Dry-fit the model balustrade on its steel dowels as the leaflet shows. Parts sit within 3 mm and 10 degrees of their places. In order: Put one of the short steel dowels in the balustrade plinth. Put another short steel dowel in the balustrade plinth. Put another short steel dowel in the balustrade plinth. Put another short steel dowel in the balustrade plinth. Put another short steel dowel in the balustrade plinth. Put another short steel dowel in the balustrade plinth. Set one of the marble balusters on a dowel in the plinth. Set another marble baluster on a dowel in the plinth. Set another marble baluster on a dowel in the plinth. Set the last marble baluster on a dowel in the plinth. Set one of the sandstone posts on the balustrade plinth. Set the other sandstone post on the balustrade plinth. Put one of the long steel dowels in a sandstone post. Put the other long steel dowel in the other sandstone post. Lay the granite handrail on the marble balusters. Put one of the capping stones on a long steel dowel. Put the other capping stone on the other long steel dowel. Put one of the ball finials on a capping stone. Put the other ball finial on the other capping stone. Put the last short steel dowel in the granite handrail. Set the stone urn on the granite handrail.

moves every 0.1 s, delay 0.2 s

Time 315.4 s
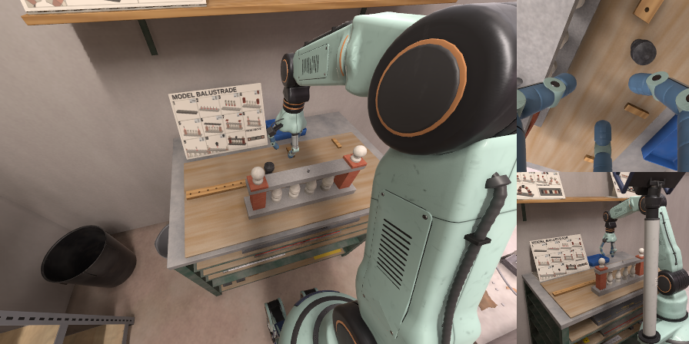C549 R526609375501600499476501597058t500463647i532518647m468519647e543522296 E486550

R486539515
R492543509t500499500
R495543506
R497538504
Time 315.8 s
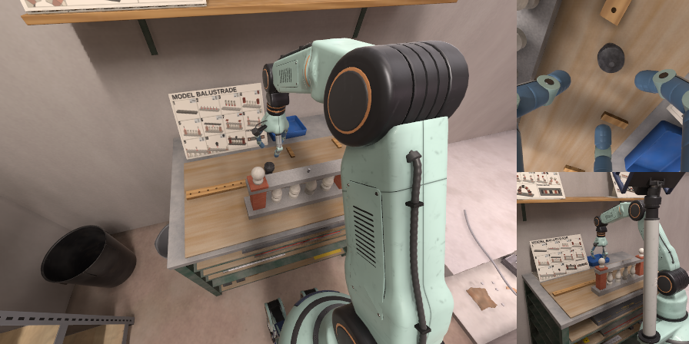C549 R518620383500600499476501597067t500459647i536521647m464521647e539529305 E486550

R499533502
R500526501
R501521501
R501520500
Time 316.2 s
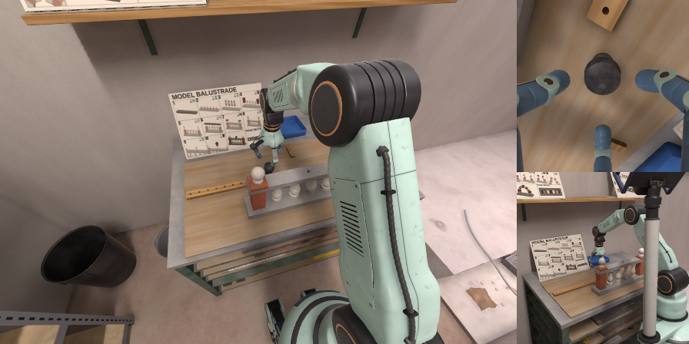C549 R516637385500600500476500597068t500458647i536521647m464521647e537535311 E486550

R501518500
R500514500
R500510500
R500505499
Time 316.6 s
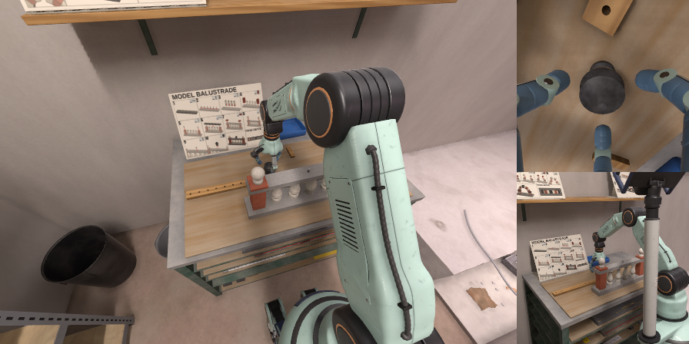C549 R517646386500600500476500597068t500458647i536521647m464521647e536539315 E486550

hold
hold
hold
R499499499t500505500i495498500m504497500
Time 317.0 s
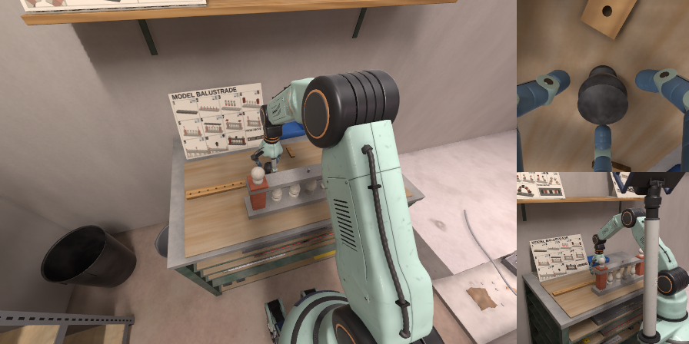C549 R516648385500600500476500597068t500458647i536521647m464521647e536539315 E486550

R499498498
Rt500505500m504497500
Rt500505500i496497500m505498500
Rt500505500i496497500m505498500
Rt500506500i496497500m505498500
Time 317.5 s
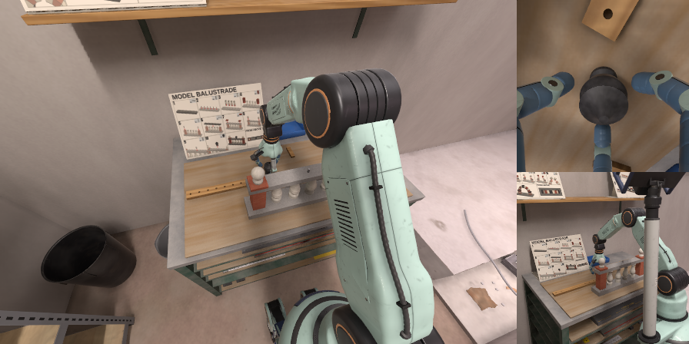C549 R516648385500600500476500597059t500463647i532519647m467519647e536538315 E486550

Rt500506500i495497500m504497500
Rt500506500i495498500m504497500
Rt500505500i495498500m504497500
Rt500505500i495497500m504498500
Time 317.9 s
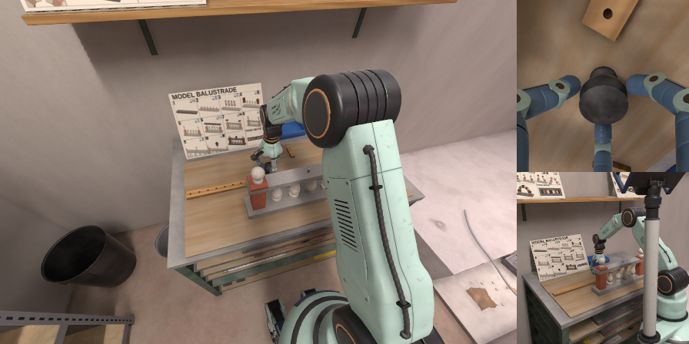C549 R516648385500600500476500597045t500470647i527515647m473516647e536538315 E486550

Rt500502500i499499500m501500500
Rt500505498i495497498m505497498
Rt500506497i493495497m508496497
hold
Rt500506498i492495497m508496497
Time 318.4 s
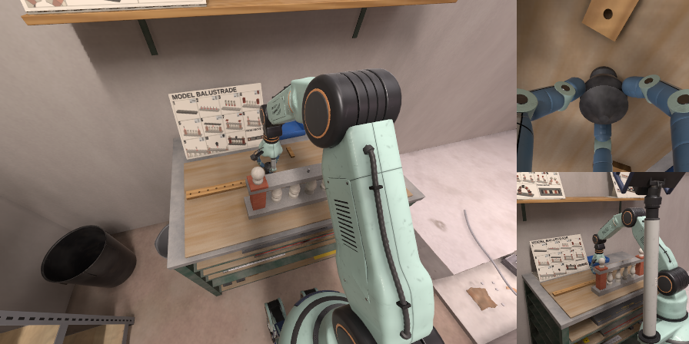C549 R516648385500600500476500597039t500474647i524514647m476514646e536538315 E486550

Rm507496498
hold
R500498500
R500494500
R500489500
R501484500t500506498i493496497m507496497
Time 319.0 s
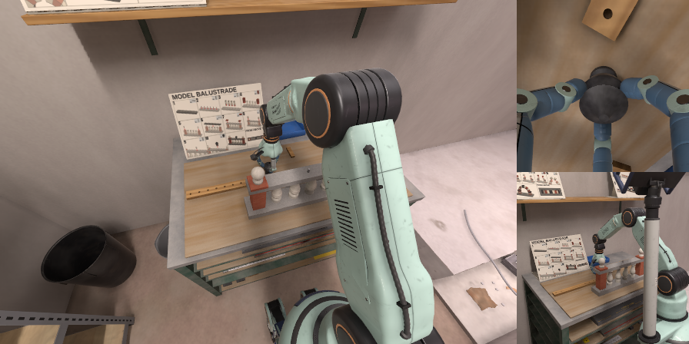C549 R516647385500600500476500597035t500475646i522513646m477513646e536538314 E486550

R501479499t500507498i492495497m508495497
R502474498t500508497i490495496m509495496
R503468497
R504463496
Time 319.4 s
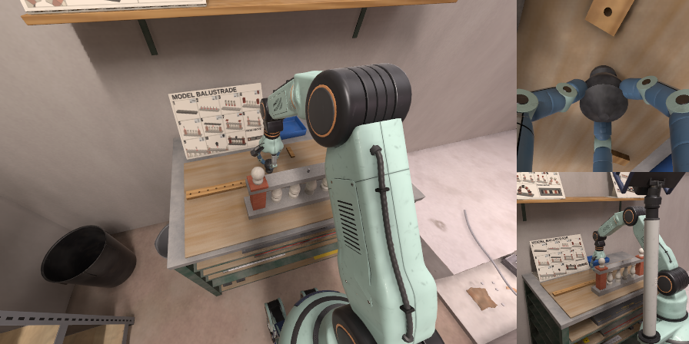C549 R517641385500600500476500597035t500476646i522513646m478513646e537536312 E486550

R504459496
R504458496
R505457496
R506456495
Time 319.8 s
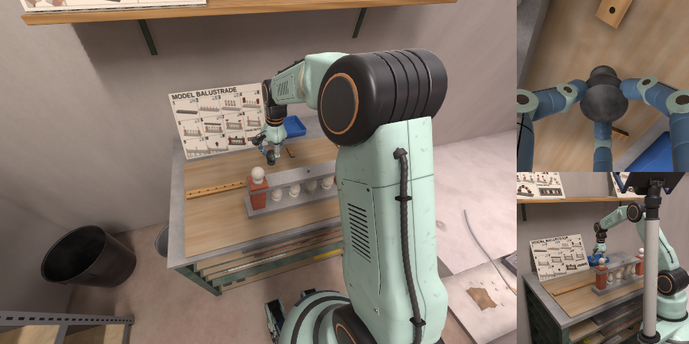C549 R518623383500600500476500597034t500476646i522513646m478513646e540528304 E486550

R510459491
R514464485
R519474479
R523483474
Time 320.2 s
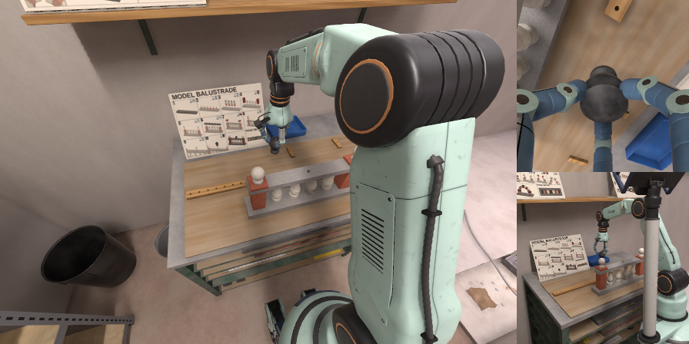C549 R522605380500600500476500597034t500476646i522513646m478513646e543522296 E486550

R526491472t500507498m509494496
R527496473
R527499473
R526500473
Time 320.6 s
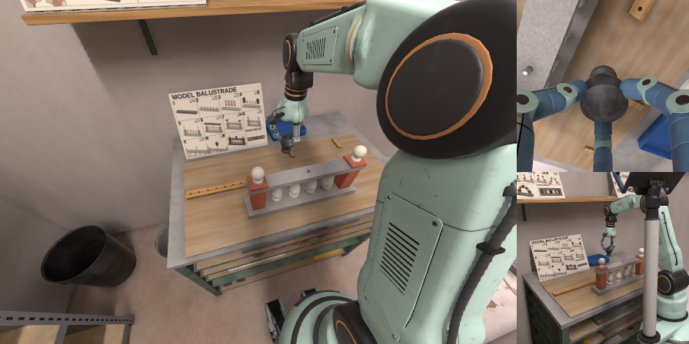C549 R530599370500600501476499597034t500476646i522513646m478513646e547517287 E486550

R524500475
R521500478
R515503484
R510507489
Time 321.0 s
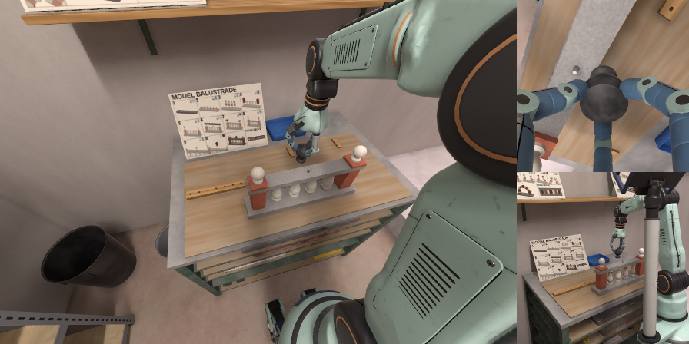C549 R543599357500600501476499597034t500476646i522513646m478513646e551512273 E486550

R505508494
R502506499
R500504500
R500501500
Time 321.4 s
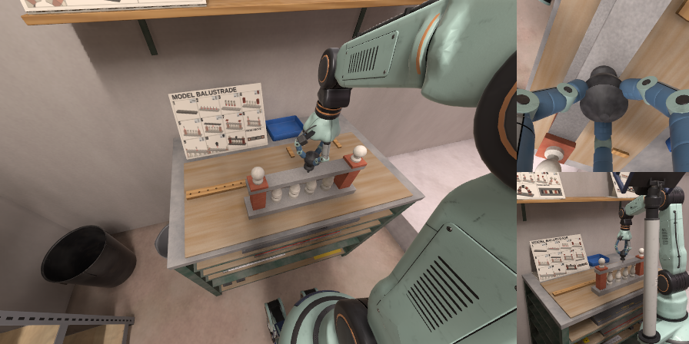C549 R546602353500600500476500597034t500476646i522513646m478513646e551511271 E486550

hold
hold
R501499499
R501498498
R501499498
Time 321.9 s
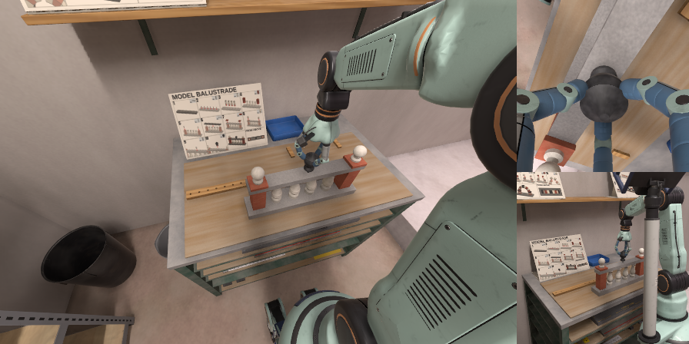C549 R547603353500600500476500597034t500476646i522513646m478513646e551511271 E486550

hold
R500502500
R500503500
R500504500
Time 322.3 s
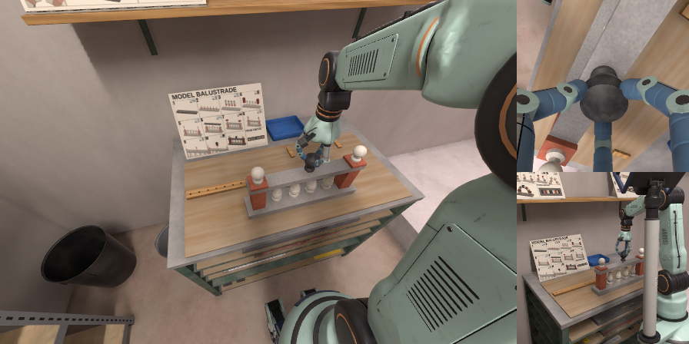C549 R547603353500600500476500597034t500476646i522513646m478513646e551511271 E486550

R500503500
R500502500
hold
hold
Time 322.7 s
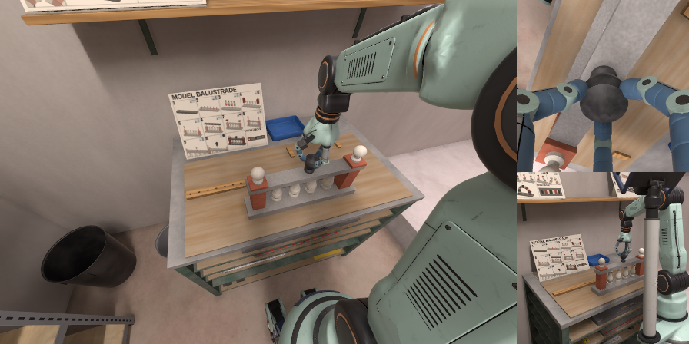C549 R547604353500600500476500597034t500476646i522513646m478513646e551511271 E486550

hold
R500500500m509493496
R500502500
R500503500
R500503500
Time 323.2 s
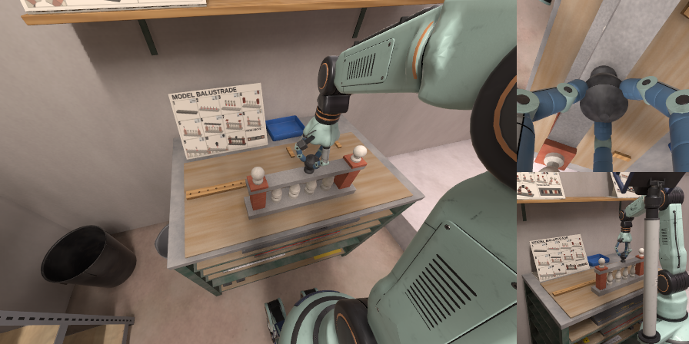C549 R547605353500600500476500597034t500476646i522513646m478513646e551511272 E486550

R500503500
R500502500
hold
hold
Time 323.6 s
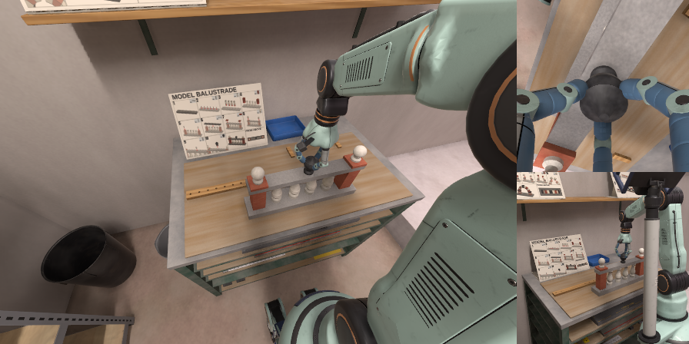C549 R547606353500600500476500597034t500476646i522513646m477513646e551511272 E486550

R500500500t500505498i493496498m507495497
Rt500502499i498499499m503498499
Rt500499500i501501500m499501500
Rt500497500i503502500m497502500
Rt500495500i504503500m495503500
Rt500482500i515508500m485508500
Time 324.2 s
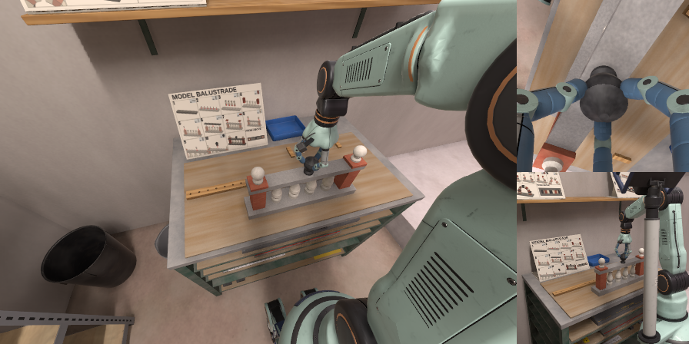C549 R547607353500600500476500597037t500475646i523514646m476513646e551512272 E486550

Rt500484500i512506500m489507500
Rt500489500m492505500
Rt500498500
hold
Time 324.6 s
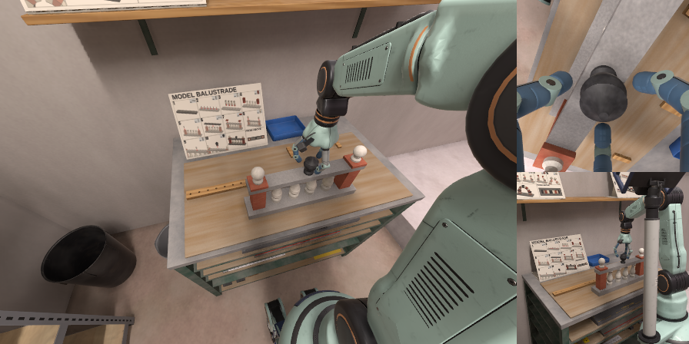C549 R547606353500600500476500597066t500459647i535520646m465520647e551512272 E486550

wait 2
R500497500
R500492500
R499486500
R499481500
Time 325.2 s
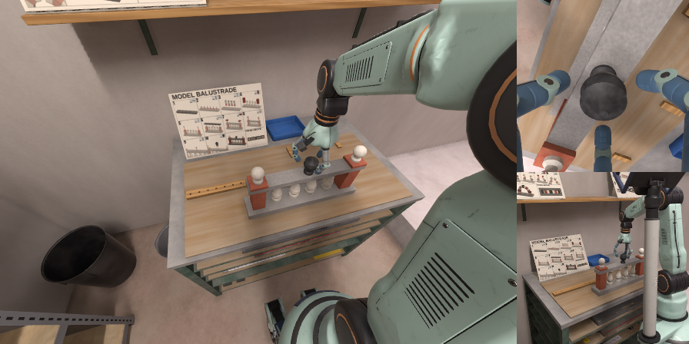C549 R547606353500600500476500597068t500458647i536521646m464521647e551511272 E486550

R500477500
R502475500t500497500i503502500m497501500
R509474497
R517476493t500494500i505503500m495503500
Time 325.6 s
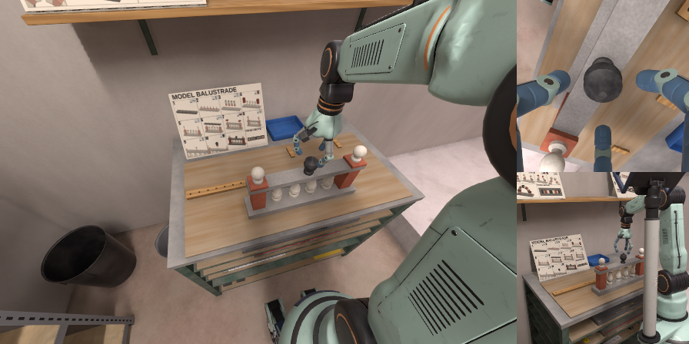C549 R547595353500600500476500597069t500458647i537521646m463521647e551511269 E486550

R528483488t500492500i507504500m493504500
R538490484t500494500i504502500m496503500
R544493482t500489500i509505500m490506500
R545494481t500495500i505503500m495503500
